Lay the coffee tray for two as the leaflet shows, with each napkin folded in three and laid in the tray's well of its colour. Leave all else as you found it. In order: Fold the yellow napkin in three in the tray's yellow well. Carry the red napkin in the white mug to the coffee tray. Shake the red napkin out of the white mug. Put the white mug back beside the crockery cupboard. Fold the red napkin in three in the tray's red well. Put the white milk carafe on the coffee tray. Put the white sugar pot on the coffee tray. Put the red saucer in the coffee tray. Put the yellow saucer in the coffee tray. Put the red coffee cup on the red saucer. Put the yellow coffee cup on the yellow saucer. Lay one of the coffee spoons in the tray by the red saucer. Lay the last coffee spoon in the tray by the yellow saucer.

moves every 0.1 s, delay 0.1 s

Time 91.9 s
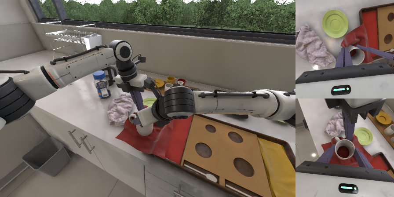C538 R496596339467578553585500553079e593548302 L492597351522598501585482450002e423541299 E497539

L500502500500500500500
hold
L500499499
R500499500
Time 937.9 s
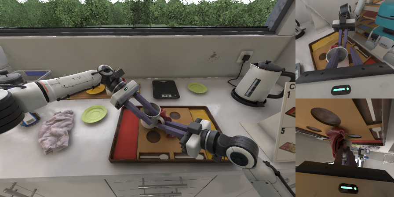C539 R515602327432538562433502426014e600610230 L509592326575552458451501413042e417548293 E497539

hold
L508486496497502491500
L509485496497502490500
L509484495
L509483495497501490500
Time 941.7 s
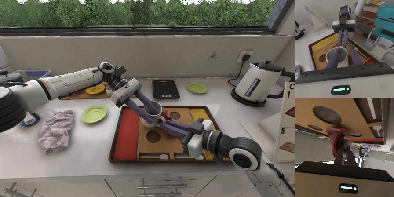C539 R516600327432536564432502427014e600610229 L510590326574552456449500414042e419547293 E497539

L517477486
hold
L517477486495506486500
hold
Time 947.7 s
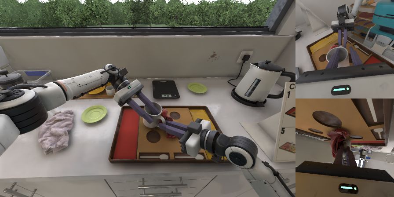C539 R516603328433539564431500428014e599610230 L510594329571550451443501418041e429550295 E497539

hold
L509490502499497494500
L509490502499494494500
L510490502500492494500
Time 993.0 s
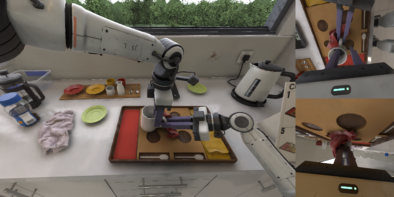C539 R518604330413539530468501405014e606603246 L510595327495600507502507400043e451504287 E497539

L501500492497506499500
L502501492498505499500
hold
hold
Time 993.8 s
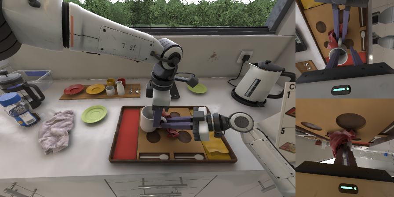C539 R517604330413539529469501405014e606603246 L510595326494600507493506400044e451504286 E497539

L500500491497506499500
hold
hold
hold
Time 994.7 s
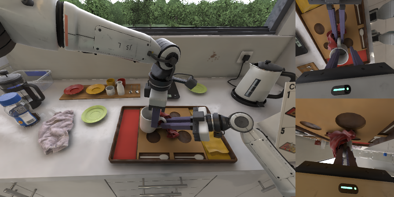C539 R517604329413539529469501405014e606603247 L509595326495600507484506401044e449504286 E497539

hold
hold
hold
L503500490494498501500
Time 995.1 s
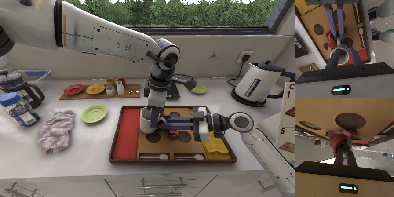C539 R517604329412539528470501405014e606603247 L508595326495600507482506402044e448504286 E497539

L503499490492494502500
L504499490491493502500
L504499490491493502500
L504499490491493503500
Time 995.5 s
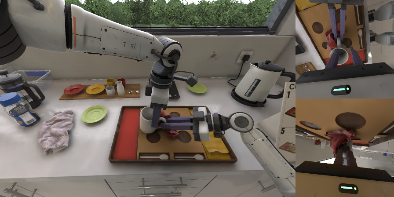C539 R517604329412539529470501405014e606603247 L509594325492600499492499400044e453507288 E497539

L504500490492493503500
L504500489492493503500
L503499490491493502500
L503500490
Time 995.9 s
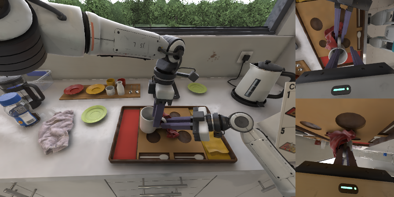C539 R517604329412539528470501405014e605603247 L509593325488599490505491401044e458511288 E497539

hold
hold
hold
hold
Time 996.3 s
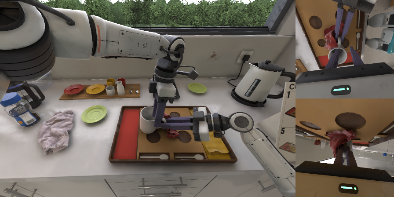C539 R517604329412539528470501405014e606603247 L510593325488599488508489401044e458511289 E497539

L502499491
L503499491
L503498491
L504498491496501500500
hold
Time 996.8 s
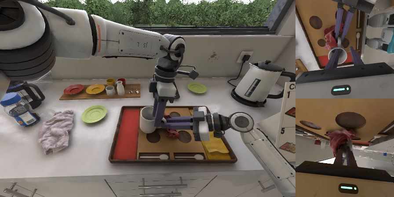C539 R517603330412538529470501405014e606603246 L510593325488599488508489401044e459511288 E497539

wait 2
L503499491
L504498491
L504497491
L504497491
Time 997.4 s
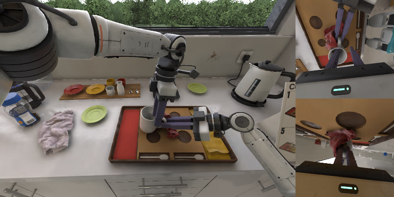C539 R517603330412538529469501405014e606603246 L510592325488598487508488401044e459511288 E497539

hold
hold
L504497491
hold
L504496490
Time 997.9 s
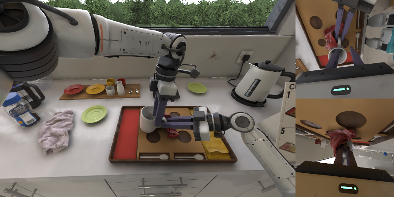C539 R517603330412538529469501405014e606603246 L510592325488598487508488401044e459511288 E497539

L504496490
L505496491
hold
hold
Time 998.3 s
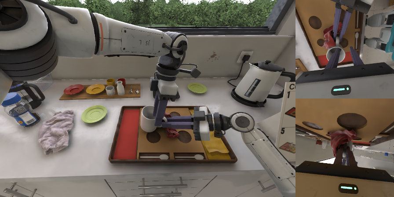C539 R518603331413538530468501405014e606603246 L510591324487598487508488401043e460511288 E497539

hold
hold
hold
L500500498
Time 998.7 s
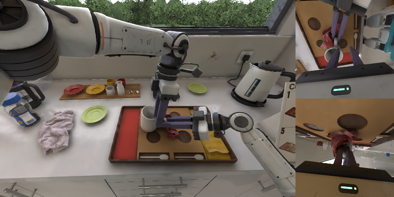C539 R518604331414540531466500406014e605603247 L511591322488598485507486401042e460511288 E497539

L500499498
L500498497500500500500
hold
L499499499
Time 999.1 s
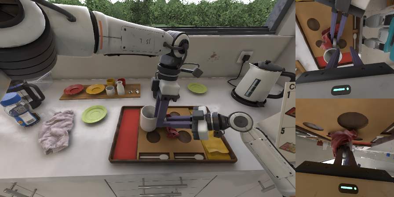C539 R518604331414540531466500406014e605603247 L511590321488598485507486401042e459510288 E497539

hold
hold
hold
L500499496
L500498492
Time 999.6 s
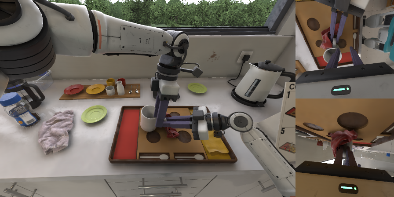C539 R518604331414540531466500406014e605603247 L511590321488598485507486401042e459509288 E497539

L499497485
R500498500 L499496480
R500497500 L499495477
R500497500 L500495477
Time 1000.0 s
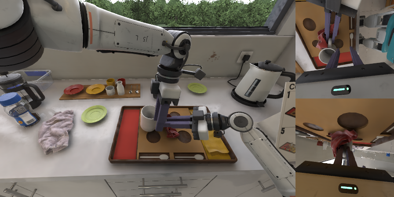C539 R518604331414540531466500406014e605603247 L511589314488598486507486401042e455504286 E497539

R500496500499500501500 L500496478501500500500
R499494500498500502500 L500497482502501499500
R499493500494500503500 L500500489506503498500
R500491500491500505500 L501502495510504497500
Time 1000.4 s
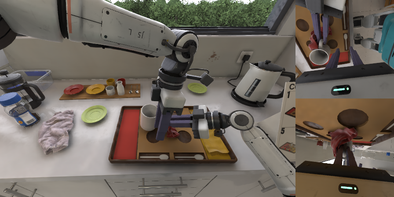C539 R517602331413540530466497406014e605602249 L511587306489599489506489401042e452499283 E497539

R500489500489500505500 L502502498512505496500
R500489500489500505500 L501502499513505496500
R499489500489500505500 L501502500513505496500
R499488500489501506500 L502502501513504496500
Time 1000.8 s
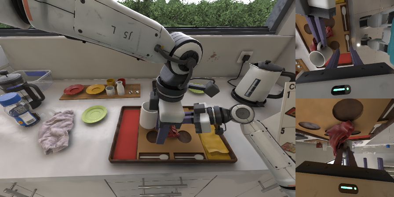C539 R517598331411539523467479408014e605600253 L511589305494599509498508400042e448491278 E497539

R500488500489500505500 L502502501513504496500e501481482
R500488500489500505500 L502503500512505496500e511474471
R499490500489500505500 L502503500509504497500e517475469
R499490500488500506500 L501502501506502498500e516483475
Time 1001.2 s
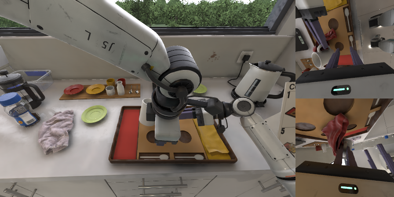C539 R517593331408536517469461413014e604599257 L512590305501596527493527404042e453481267 E497539

R500491500487500506500 L500503502503501499500e510492487
R500490500487500506500 L499504502e505499496
R500491499487500505500 L499504502
R499491500488500505500 L500504503
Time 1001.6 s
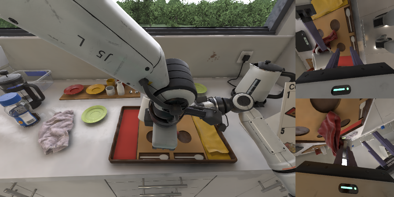C539 R517589331406531509473442423014e603598261 L512591306503595531492531405042e455480263 E497539

R499491500488500506500 L500505503
R500491500487500506500 L500505503
R499491500487500505500e502494505 L500504503
R499491499488500505500e517482505 L500504503
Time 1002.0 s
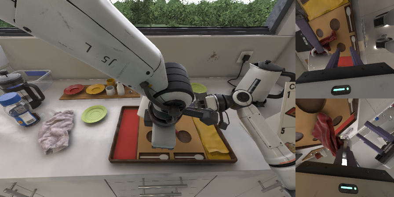C539 R517585331403526504478426436014e603596263 L512593307503595531492531405042e456480264 E497539

R500493500492501504500e521480503 L500503503
R501496501495501503500e514486502 L500502501
hold
hold
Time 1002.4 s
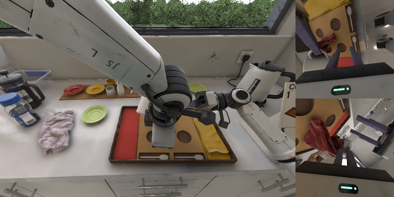C539 R516583331402522501481418445014e609590264 L512595308503595531492531405042e457481265 E497539

L500500500
R501499500500500501500
hold
R500499500
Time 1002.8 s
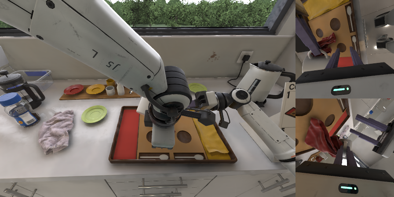C539 R517583331402522501481418446014e609590264 L512595308503595531492531405042e457481265 E497539

hold
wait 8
R500500499502500500500 L500499500
R500502499504500499500 L500498499
R500504500507500498500 L499496498
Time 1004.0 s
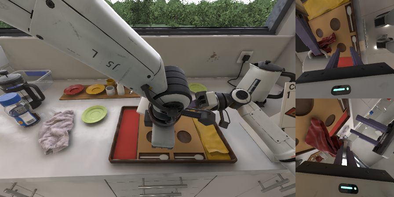C539 R516584331403523502480420443014e610590264 L512594308503595531492531405042e457481265 E497539

R501506500510500497500 L499496498
R501507500512500496500 L499495498
R501507500513500496500 L500494497
R500507500513500496500 L500494497
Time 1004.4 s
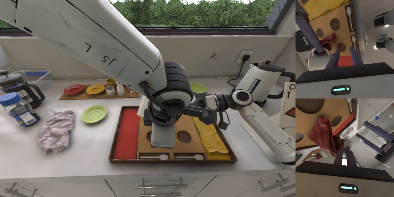C539 R517587331404529506475432431014e611590262 L512592307503595531492531405042e456480264 E497539

R501507500513500496500 L499495497
R501507500513500496500 L499495498
R500507499513499496500 L499494498
R500508499513499496500 L499494499499501500500
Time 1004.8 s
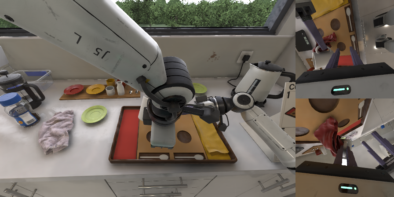C539 R517591331407534512471450419014e612591260 L512590306503595531492531405042e454479263 E497539

R501509500513500496500 L498494501497502500500
R501509500513500496500 L497493503494504499500
R501509500513500496500 L496493504492505499500
R500510500513500496500 L496493504490506498500
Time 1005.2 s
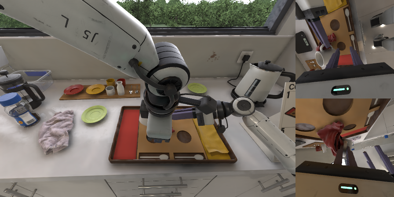C539 R517595331410538520468469411014e614592256 L510587307505597523487524404042e447481268 E497539

R500510499513500496500 L496493505490506498500
R500509500513499496500 L495493506490506498500
R501509500513499496500 L495492506490506498500
R501508500512500497500 L495494508491506498500
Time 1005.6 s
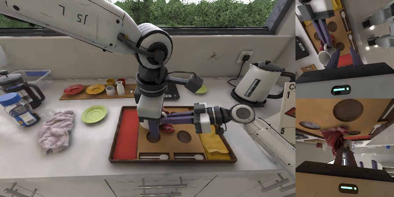C539 R518600331412540527467490406014e615593252 L508583310510599507478509403042e438489276 E497539

R501507500510500498500 L496496510492506498500
R500504500506500499500 L497499513494506497500
R500503500 L497503517496506495500
R499502499 L497505518497506494500
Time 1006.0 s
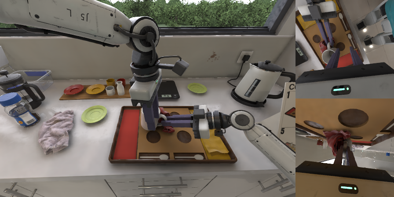C539 R518603331414540531466500406014e615594249 L507583315515599496469501405042e433496282 E497539

R500501499 L497505519497506494500
R500501500 L497505519498506494500
L497505519498506494500
L497505518497506494500
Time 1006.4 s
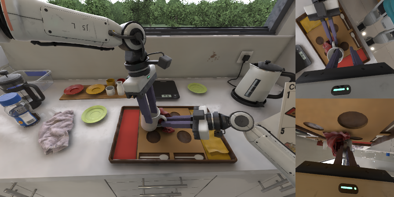C539 R518604331414540531466500406014e615594249 L505585323524597490460500408042e430505287 E497539

R500500499 L497505517498505495500
L498504513499504496500
R500499500 L499502508499502498500
L500501503499501499500
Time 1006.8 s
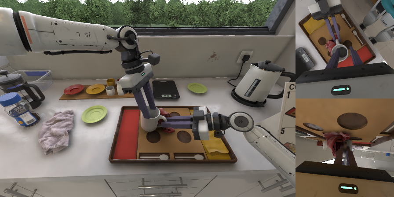C539 R518604331414540531466500406014e615594249 L504587329529595485455500411042e430511290 E497539

hold
L500499500
hold
hold
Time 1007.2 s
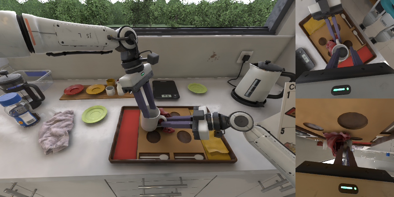C539 R518604331414540531466500406014e615594249 L504587329529594485454500411042e430512290 E497539

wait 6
L500502500500500499500
L500504499499501498500
L499507499498501496500
L498509499496502494500
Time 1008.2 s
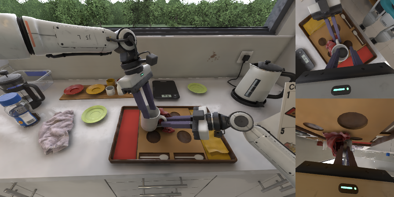C539 R518604331414540531466500406014e615594249 L504588329532593483454500411042e428514290 E497539

L498511498495502493500
L499511498496502493500
L500511498497501494500
L501512498497501495500
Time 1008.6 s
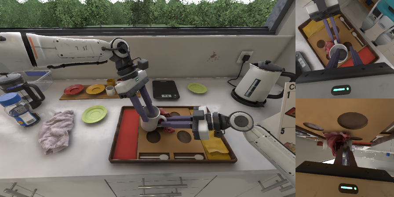C539 R518604331414540531466500406014e615594249 L504593328540588476451499413042e424521292 E497539

L502513499497501496500
L503512499498500497500
L503511498498500497500
L503511498498500497500
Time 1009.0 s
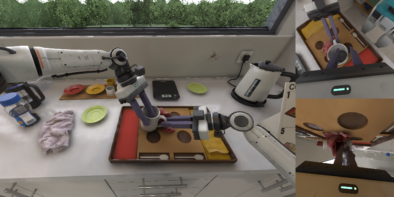C539 R518604331414540531466500406014e615594249 L505598328545585473450498413042e424526293 E497539

L502508499
L501505499500500499500
hold
hold
